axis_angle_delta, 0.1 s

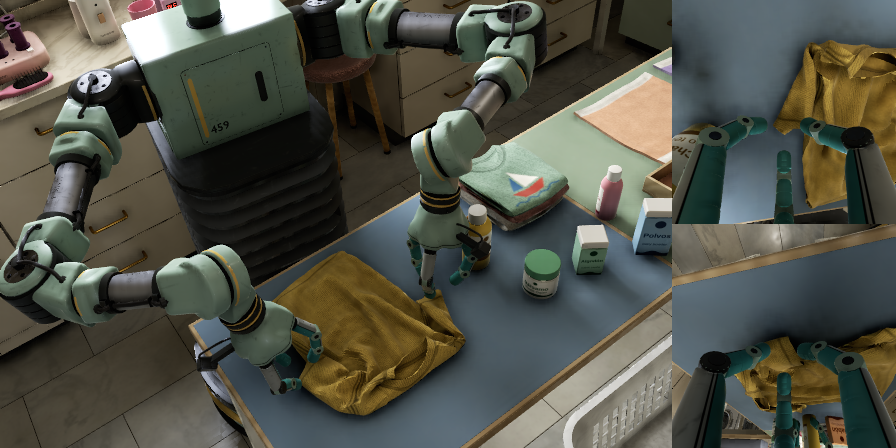R 552 -107 870, 5 29 -96, -85 52 11, 36, tips 0 -26 147, 22 13 147, -23 13 146. L 517 161 870, 11 -13 -99, 64 -75 17, 44, tips 0 30 147, 26 -15 147, -26 -15 146. Base. Camera 1124 -199 1704, -68 23 -70, 43 89 -12

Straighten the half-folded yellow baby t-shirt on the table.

right position: 0.0 0.2 -1.0; rotation: 0.23 0.11 -0.97 10.8; gripper: 3.7; thumb: 0.0 0.0 0.0; index: 0.1 0.0 0.0; middle: -0.1 0.0 0.0
left position: 0.0 -0.1 -1.1; rotation: -0.28 -0.23 -0.93 0.4; gripper: 4.4; thumb: 0.0 0.0 0.0; index: 0.0 0.0 0.0; middle: 0.0 0.0 0.0
base: 0.0 0.0 0.0
